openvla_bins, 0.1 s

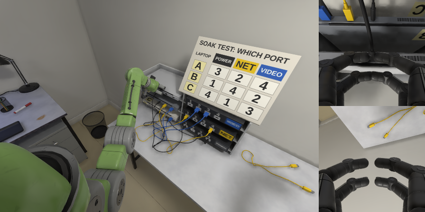R 589 217 412, 53 39 75, -50 -57 65, 8, tips 18 -12 131, 18 12 131, -18 12 130, -18 -13 131. L 5 -105 878, 49 15 86, -74 -44 50, 5, tips 19 10 131, 18 -11 131, -18 -5 129, -18 5 130. Base. Head 25 41. Camera 1537, 0 -75 -66

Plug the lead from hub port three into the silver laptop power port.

128 128 128 128 128 128 17 128 128 128 128 128 128 128 128 128 128 128 128 129 128 129 128 128 128 0 128 128 128 128 128 128 128 128 128 128 128 128 128 128 128 128 128
